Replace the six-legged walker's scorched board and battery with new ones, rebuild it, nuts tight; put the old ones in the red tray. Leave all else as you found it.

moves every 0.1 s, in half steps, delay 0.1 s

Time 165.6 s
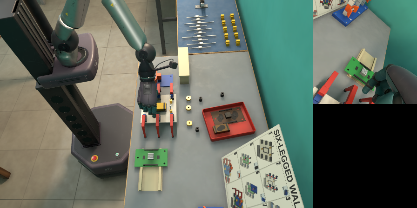C554 R475710390499600499496499400024t515519624i515574626m506543574r490540566l479539559e434600471

R474542380500498498500
R477550384
R480556392
R484558407
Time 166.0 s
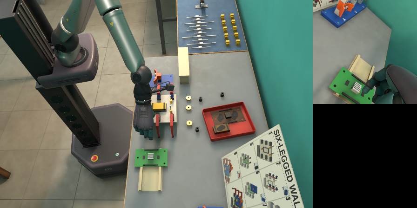C554 R472716371499600500497500400024t515519624i515574626m506543574r490540566l479539559e439606455

R489554431502500498500
R492542457
R495524478
hold
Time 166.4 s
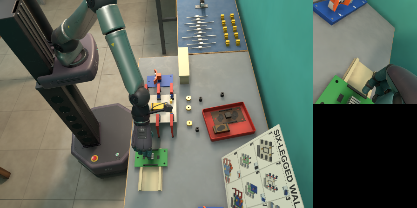C554 R469726356500600501497501400024t515519624i515574626m506543574r490540566l479539559e443613441

hold
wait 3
R496498503
hold
hold
